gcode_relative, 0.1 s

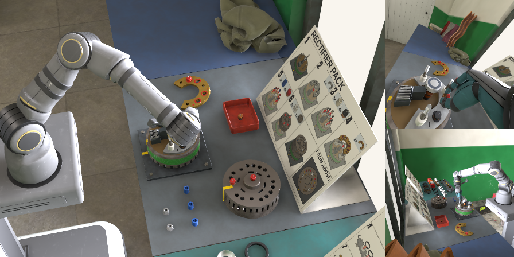R 474 -27 116, -17 25 -95, 61 78 10, 4, tips 13 27 104, 13 50 105, 5 38 53. Base. Camera 315 -1001 1279, 12 64 -76, 98 -21 -2

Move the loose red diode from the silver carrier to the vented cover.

G91 G1 X2.5 Y-2.9 Z5.9 A-0.8 B-0.9 C-0.1 S0.0
